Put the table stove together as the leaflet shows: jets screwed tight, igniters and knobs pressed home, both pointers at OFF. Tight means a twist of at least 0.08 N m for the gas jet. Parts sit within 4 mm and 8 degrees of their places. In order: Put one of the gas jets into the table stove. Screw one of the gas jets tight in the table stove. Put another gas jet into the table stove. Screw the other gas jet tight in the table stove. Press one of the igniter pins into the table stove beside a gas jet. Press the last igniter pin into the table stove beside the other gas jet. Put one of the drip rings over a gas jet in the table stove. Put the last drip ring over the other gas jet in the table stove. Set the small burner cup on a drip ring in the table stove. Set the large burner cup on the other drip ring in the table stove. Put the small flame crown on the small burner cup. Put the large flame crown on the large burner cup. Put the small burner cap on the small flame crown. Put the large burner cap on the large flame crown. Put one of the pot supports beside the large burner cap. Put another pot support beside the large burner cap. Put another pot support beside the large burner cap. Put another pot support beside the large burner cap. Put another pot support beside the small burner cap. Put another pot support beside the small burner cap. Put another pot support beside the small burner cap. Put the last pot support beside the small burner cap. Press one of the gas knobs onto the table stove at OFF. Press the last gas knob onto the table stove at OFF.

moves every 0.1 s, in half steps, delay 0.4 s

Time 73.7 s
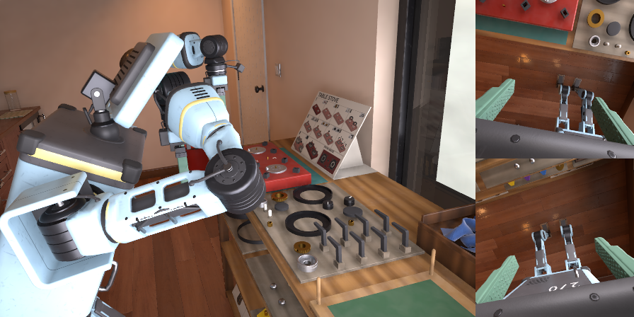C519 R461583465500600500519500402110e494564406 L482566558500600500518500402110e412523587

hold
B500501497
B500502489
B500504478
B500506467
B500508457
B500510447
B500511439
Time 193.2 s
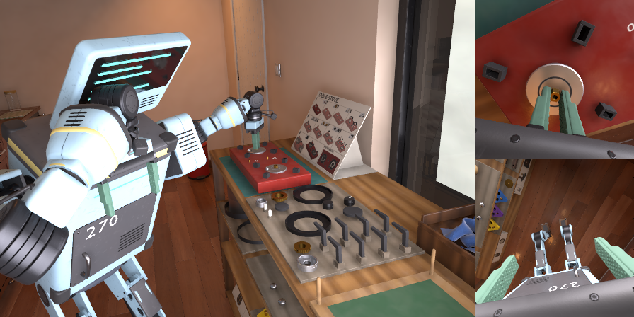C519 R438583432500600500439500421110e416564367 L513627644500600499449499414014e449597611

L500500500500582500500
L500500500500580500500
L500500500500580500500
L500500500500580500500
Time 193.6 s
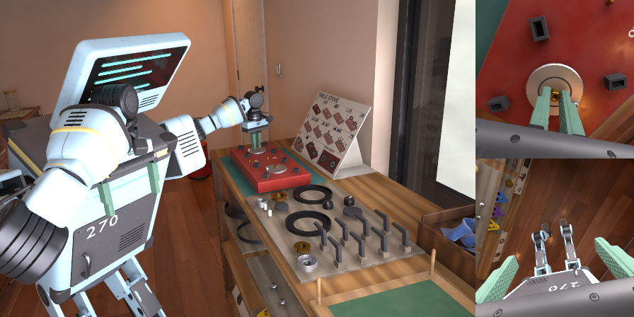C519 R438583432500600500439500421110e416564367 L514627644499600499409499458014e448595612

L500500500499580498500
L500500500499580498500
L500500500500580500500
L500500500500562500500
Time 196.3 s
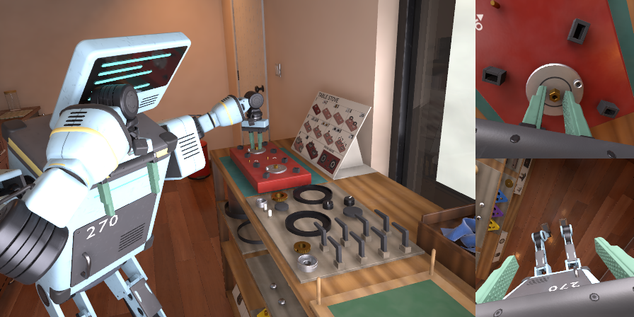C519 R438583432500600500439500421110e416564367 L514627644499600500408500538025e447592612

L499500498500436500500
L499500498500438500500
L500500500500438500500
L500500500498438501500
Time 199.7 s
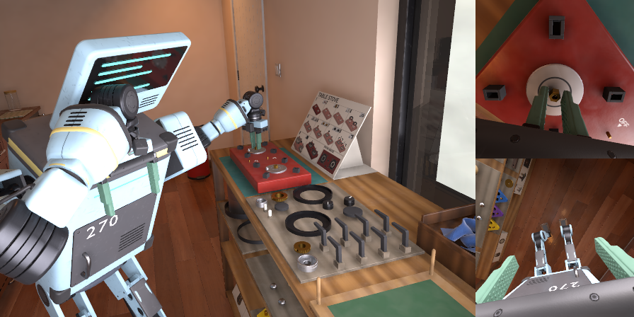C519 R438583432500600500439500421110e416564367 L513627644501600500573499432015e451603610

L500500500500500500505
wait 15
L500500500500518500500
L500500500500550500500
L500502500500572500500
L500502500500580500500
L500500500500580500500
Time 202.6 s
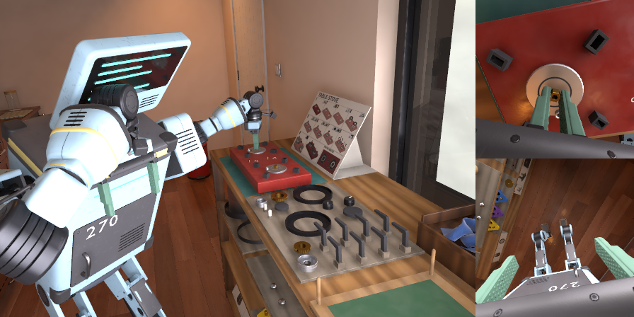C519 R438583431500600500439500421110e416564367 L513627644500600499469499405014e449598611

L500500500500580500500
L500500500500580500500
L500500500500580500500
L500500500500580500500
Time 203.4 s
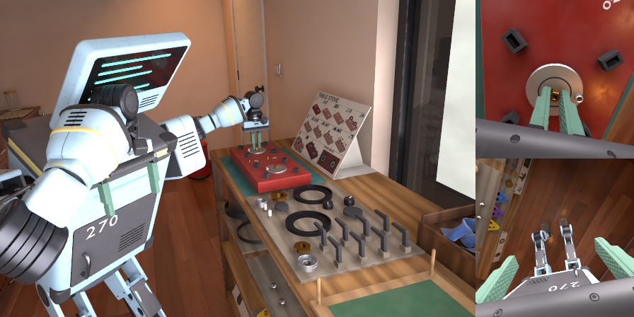C519 R438583432500600500439500421110e416564367 L514627644499600499400499494014e447593612

L500500500500562500500
L500500500500532500500
hold
hold
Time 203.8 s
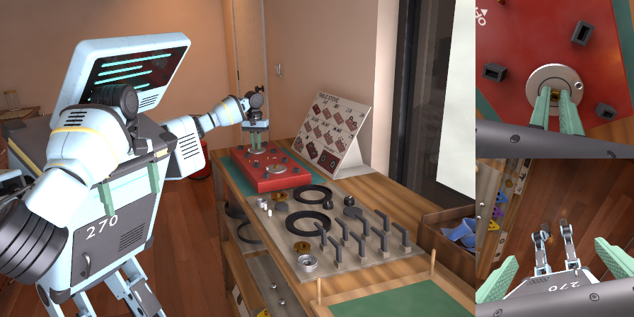C519 R438583432500600500439500421110e416564367 L514627644499600500414500551014e446592612

L500500500500500500515
L500500500500500500511
hold
hold
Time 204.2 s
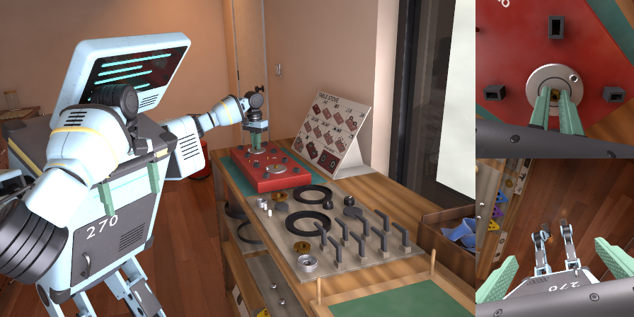C519 R438583431500600500439500421110e416564367 L514627644499600500427499569014e446591612

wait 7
L500500500500486500500
L500500500500462500500
L500500500500444500500
L500500500500438500500
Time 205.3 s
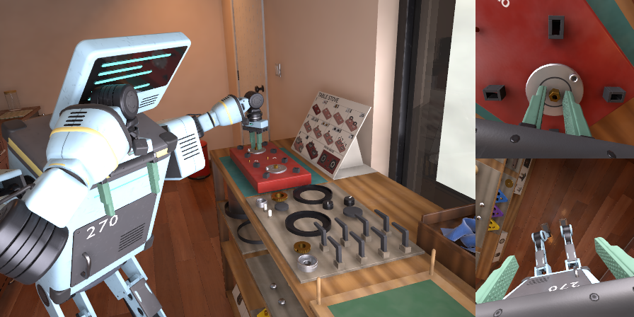C519 R438583432500600500439500421110e416564367 L514627644499600500427499569025e446591612

L500500500500438500500
L500500500500438500500
L500500500500438500500
L500500500500438500500
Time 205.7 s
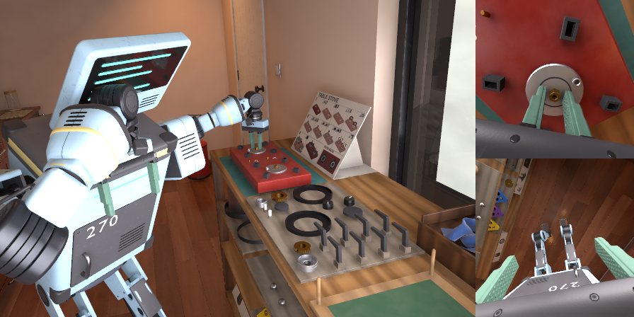C519 R438583432500600500439500421110e416564367 L514627644499600500410500544025e447593612

L500500500500438500500
L500500500500438500500
L500500500500438500500
L500500500500436500500
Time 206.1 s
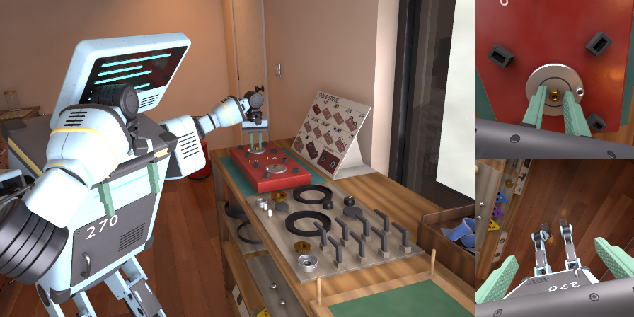C519 R438583432500600500439500421110e416564367 L514627644500600499400500499025e447594612

L502500499500438500500
L501500497498438501500
L500500500498438501500
L500500500500438500500
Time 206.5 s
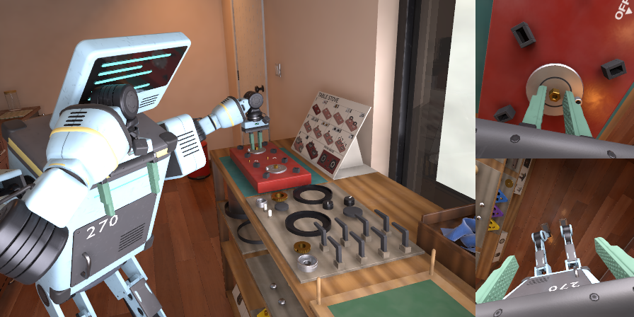C519 R438583432500600500439500421110e416564367 L514627644500600499411500454025e448596611

L500500500501438502500
L500500500501438502500
L500500500500438500500
L500500500500438500500
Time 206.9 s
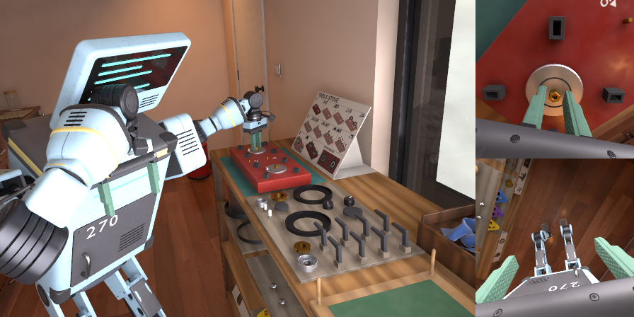C519 R438583431500600500439500421110e416564367 L514627644501600499441499419025e449599611

L500500500500438500500
L500500500500438500500
L500500500500438500500
L500500500500438500500
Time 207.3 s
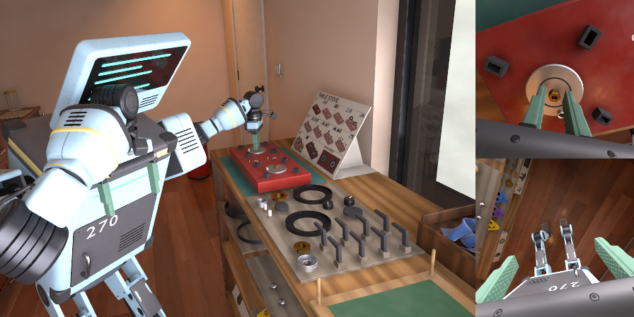C519 R438583431500600500439500421110e416564367 L514627644501600499484499401025e450601610

L500500500500438500500
L498500501500438500500
L498500501500438500500
L500500500500452500500
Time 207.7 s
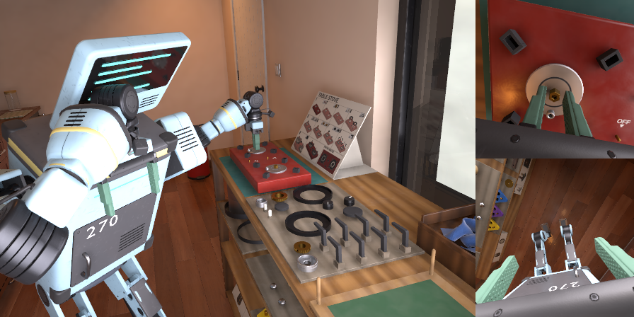C519 R438583432500600500439500421110e416564367 L513627644501600500530499405025e452603610

L500500500500476500500
hold
L500500500
hold
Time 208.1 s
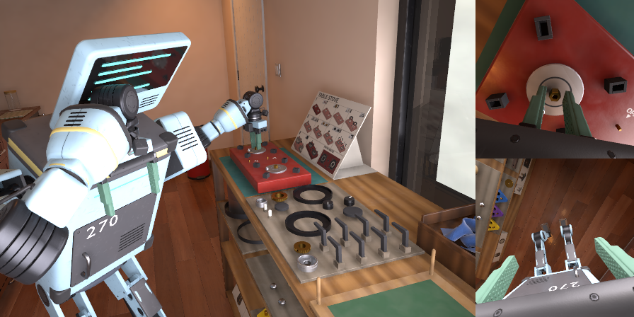C519 R438583432500600500439500421110e416564367 L513627644501600500569499427025e451603610

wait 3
L500500500500500500495
hold
L500500500500500500495
L500500500500500500495
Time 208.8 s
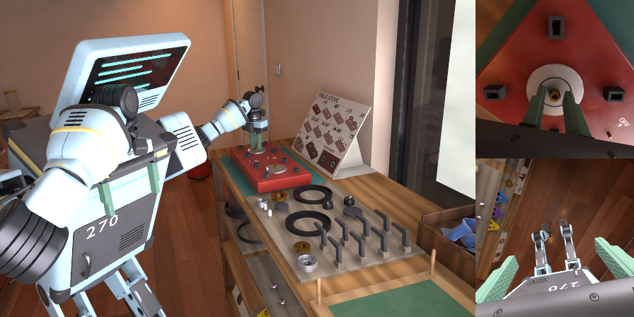C519 R438583432500600500439500421110e416564367 L513627644501600500573499431025e451603610

L500500500500500500495
L500500500500500500495
hold
L500500500500500500496
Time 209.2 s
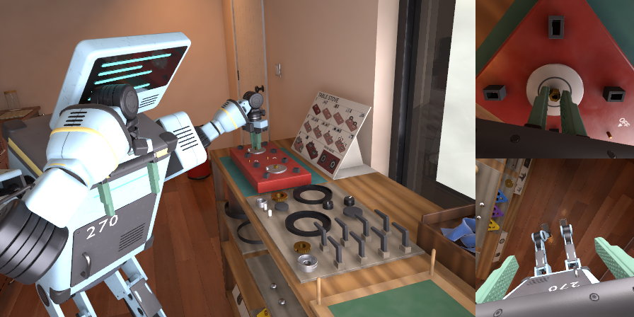C519 R438583432500600500439500421110e416564367 L513627644501600500573499431015e451603610

L500500500500500500505
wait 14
L500500500500518500500
L500500500500550500500
L500500500500572500500
L500500500500578500500
L500500500500580500500
L500500500500580500500
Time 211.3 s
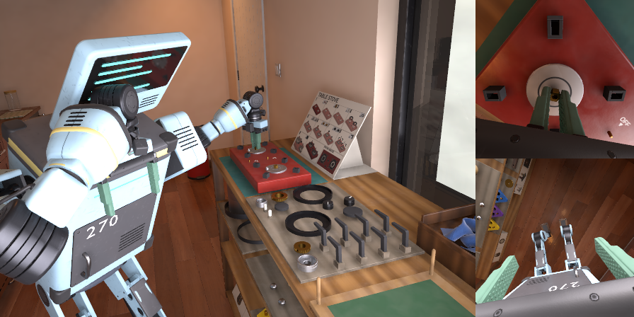C519 R438583432500600500439500421110e416564367 L513627644501600500565499424014e451603610

L500500500500580500500
L500500500500580500500
L500500500500582500500
L500500500500582500500
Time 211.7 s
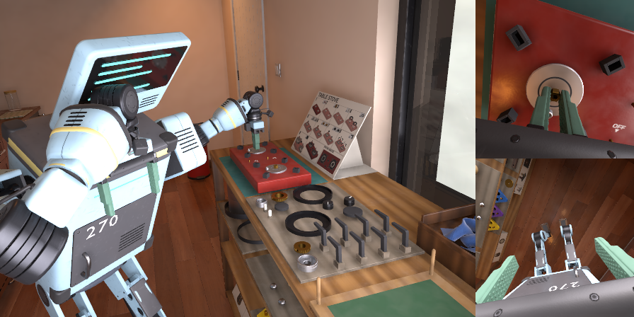C519 R438583432500600500439500421110e416564367 L513627644501600499513499401014e449600611

L500500500500580500500
L502500499500580500500
L500500500500580500500
L502500499500580500500
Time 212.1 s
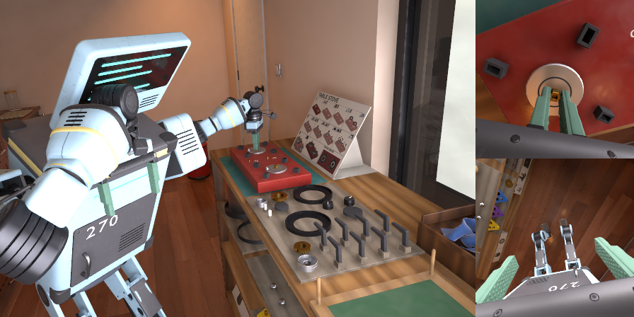C519 R438583432500600500439500421110e416564367 L513627644500600499454499411014e448597611

L500500500500580500500
L500500500500580500500
L500500500500580500500
L502500499500580500500
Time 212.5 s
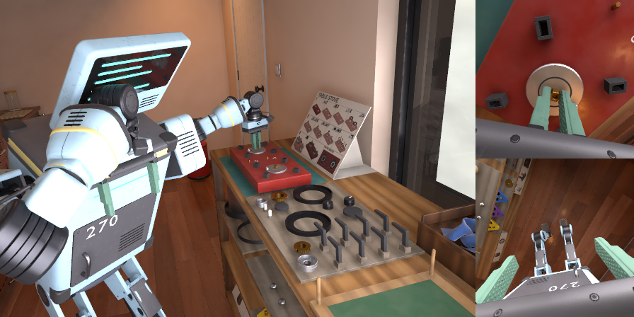C519 R438583432500600500439500421110e416564367 L514627644500600499412499452014e448595612

L502500499500582500500
L502500499499582498500
L500500500499580498500
L500500500500562500500
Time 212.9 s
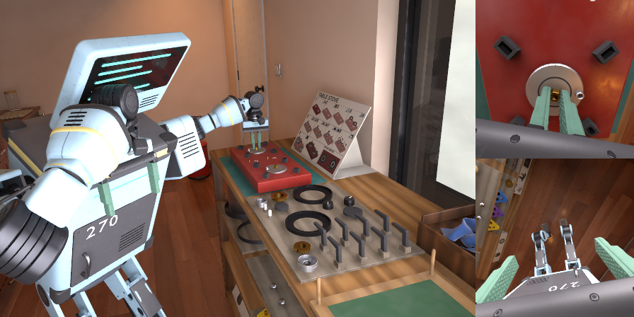C519 R438583432500600500439500421110e416564367 L514627644499600499400499509014e447593612

L500500500500530500500
L500500500500508500500
hold
hold
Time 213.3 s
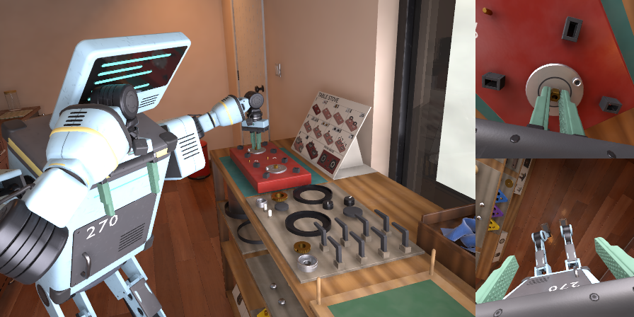C519 R438583432500600500439500421110e416564367 L514627644499600500422499563014e446591612

L500500500500500500515
L500500500500500500511
hold
hold
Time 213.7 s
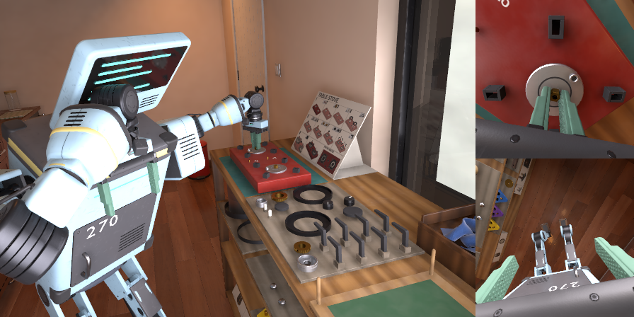C519 R438583432500600500439500421110e416564367 L514627644499600500427499569014e446591612

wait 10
L500500500500486500500
L500500500500462500500
L500500500500444500500
L500500500500438500500
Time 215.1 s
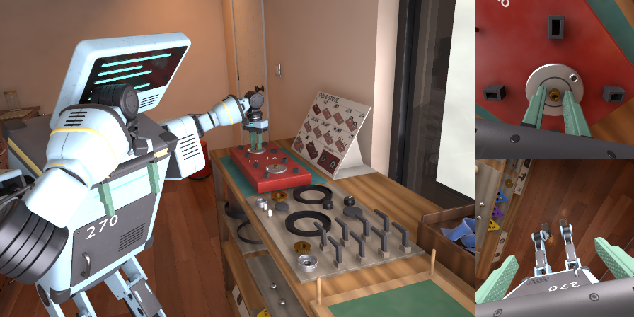C519 R438583432500600500439500421110e416564367 L514627644499600500427499569025e446591612

L500500500500436500500
L500500500500438500500
L500500500500438500500
L500500500500438500500
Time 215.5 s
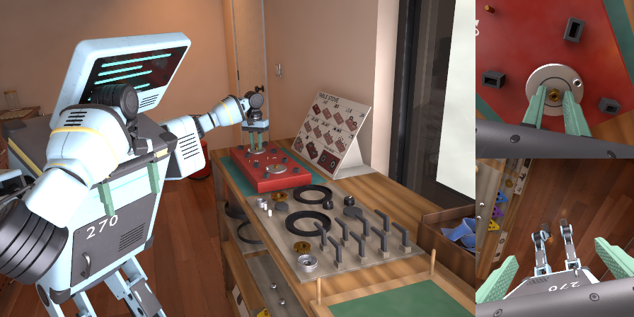C519 R438583432500600500439500421110e416564367 L514627644499600500408499539025e447593612

L499500498500438500500
L499500498500438500500
L500500500500438500500
L501500502500438500500
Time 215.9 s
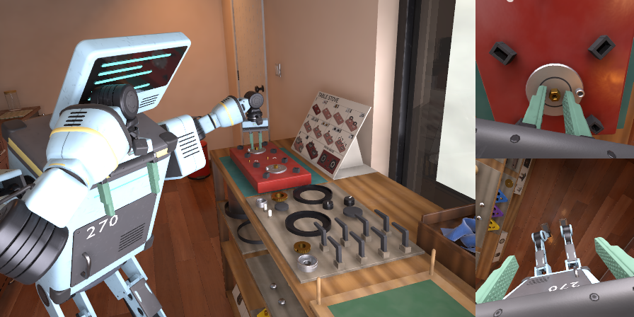C519 R438583432500600500439500421110e416564367 L514627644500600499400499493025e447594612

L502500499498438501500
L500500500498438501500
L500500500501438502500
L500500500501438502500
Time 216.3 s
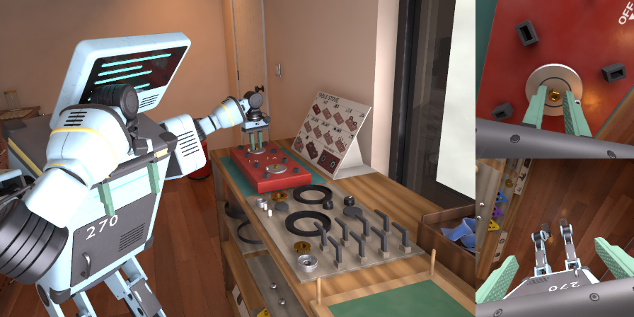C519 R438583431500600500439500421110e416564367 L514627644500600499414500449025e448596611

L502500499500438500500
L500500500500438500500
L500500500500438500500
L500500500500438500500
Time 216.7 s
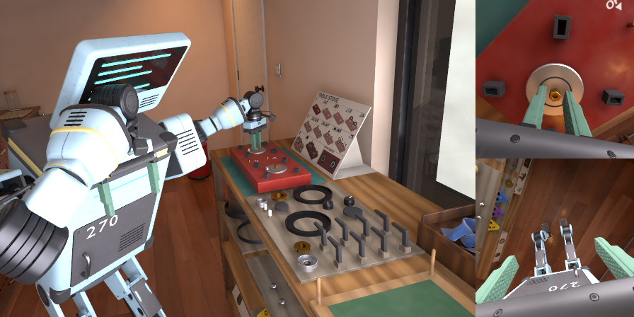C519 R438583432500600500439500421110e416564367 L514627644500600499446499416025e449598611

L500500500500438500500
L500500500500438500500
L500500500500438500500
L500500500500438500500
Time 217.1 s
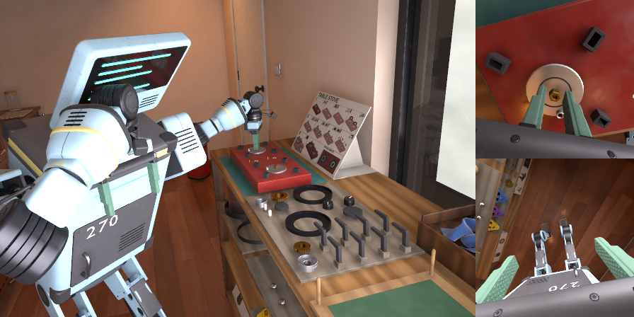C519 R438583432500600500439500421110e416564367 L513627644501600499489499401025e450601610

L500500500500438500500
L500500500500438500500
L500500500500438500500
L500500500500450500500
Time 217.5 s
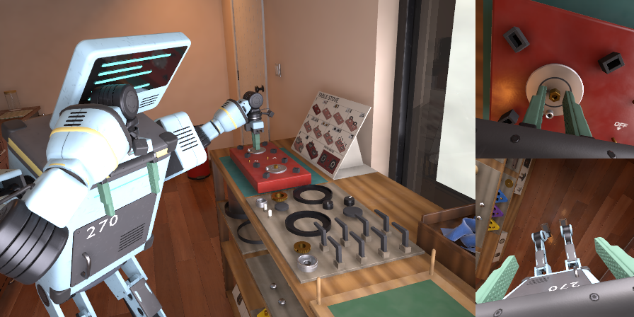C519 R438583432500600500439500421110e416564367 L513627644501600499535499406025e451603610

hold
L500500500500494500500
hold
hold
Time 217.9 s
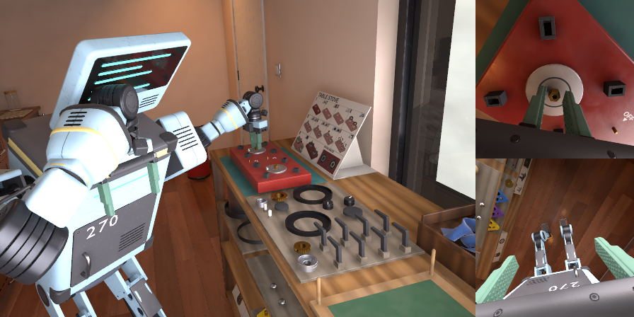C519 R438583432500600500439500421110e416564367 L513627644501600500571499430025e452604610

hold
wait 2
L500500500500500500495
hold
L500500500500500500495
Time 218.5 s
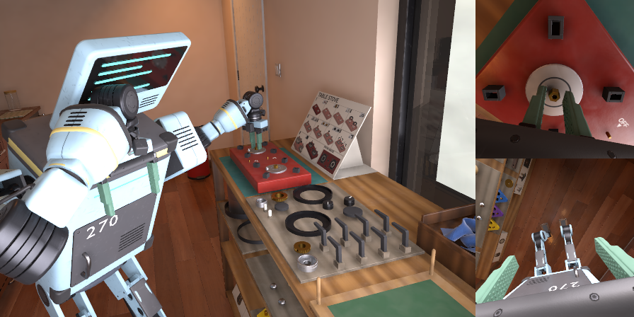C519 R438583432500600500439500421110e416564367 L513627644501600500573499432025e452604610

hold
L500500500500500500495
hold
L500500500500500500496
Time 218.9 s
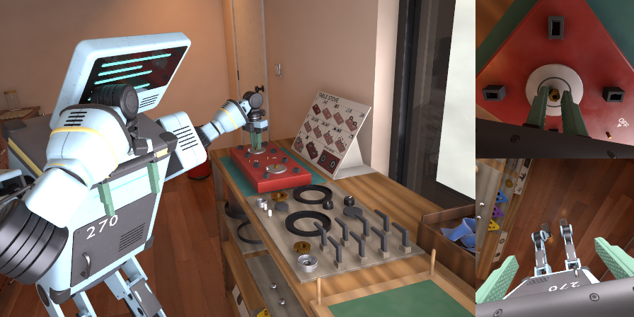C519 R438583432500600500439500421110e416564367 L513627644501600500573499432015e452604610

L500500500500500500505
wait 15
L500500500500518500500
L500502500500550500500
L500502500500572500500
L500502500500580500500
L500500500500582500500
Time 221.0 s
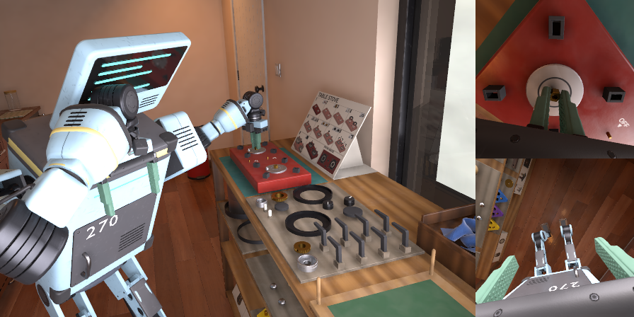C519 R438583432500600500439500421110e416564367 L513627644501600500572499431014e451603610

L500500500500486500500
L500500500500452500505
hold
L500500500500500500505
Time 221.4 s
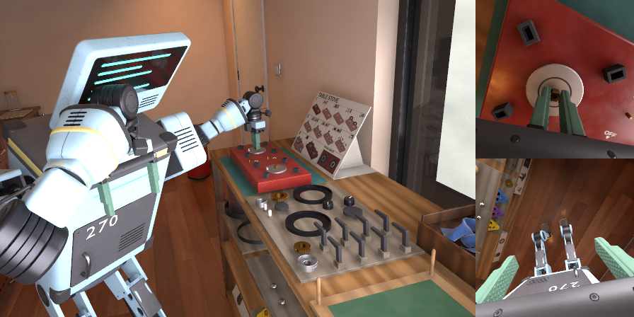C519 R438583431500600500439500421110e416564367 L513627644501600499528499404015e450601610

hold
L500500500500500500514
L500500500500500500511
hold
hold
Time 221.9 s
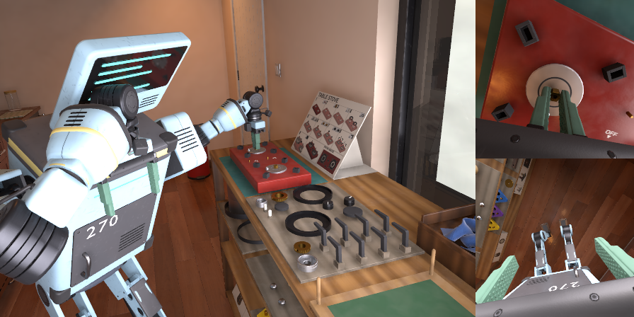C519 R438583432500600500439500421110e416564367 L513627644501600500540499409014e450602610

hold
hold
hold
hold
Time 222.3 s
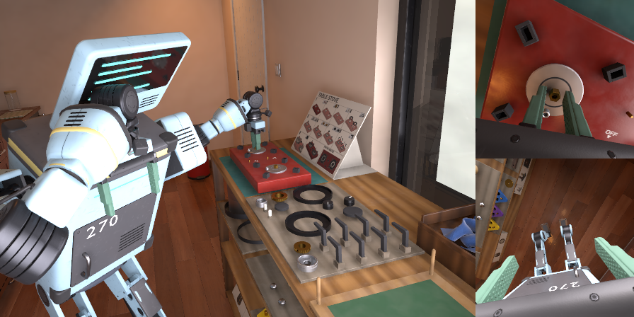C519 R438583432500600500439500421110e416564367 L513627644501600500540499409025e450602610

hold
hold
hold
hold
L500500500500498500500
L500500500500496500500
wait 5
L502500499
hold
hold
hold
L500500500500500500495
